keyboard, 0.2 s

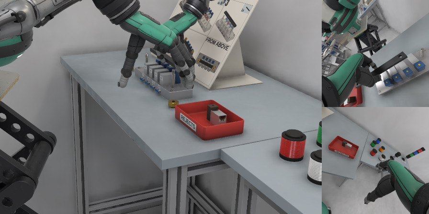R -5 280 851, 0 100 0, 98 0 18, 96, tips 15 -12 123, 21 106 124, 4 106 125, -13 107 122, -28 104 102. L 29 365 1302, -3 100 -2, 91 3 42, 6, tips 17 -32 124, 18 -61 125, 7 -45 62, -11 -43 56, -22 -41 51. Camera 466, 1 36 93, 100 -2 0

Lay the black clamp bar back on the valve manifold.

L> a8 w20 x6
